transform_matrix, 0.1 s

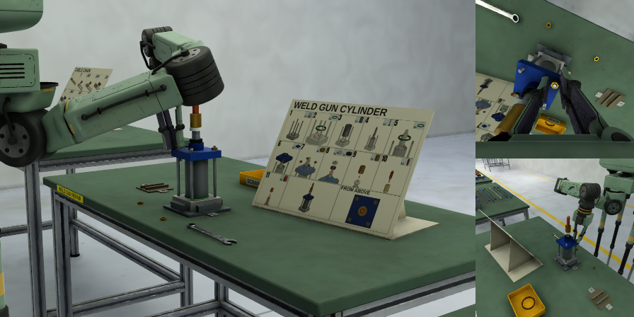R 623 101 172, 11 -11 -99, -36 92 -14, 19. Base. Camera -193 -1353 408, 56 81 -17, 82 -57 0
matrix: -0.926 -0.361 0.108 0.623 -0.372 0.922 -0.105 0.101 -0.061 -0.137 -0.989 0.172; gripper: 0.019
base: 0.000 0.000 0.000

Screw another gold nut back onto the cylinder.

matrix: -0.725 -0.680 0.107 0.624 -0.688 0.718 -0.105 0.100 -0.006 -0.150 -0.989 0.172
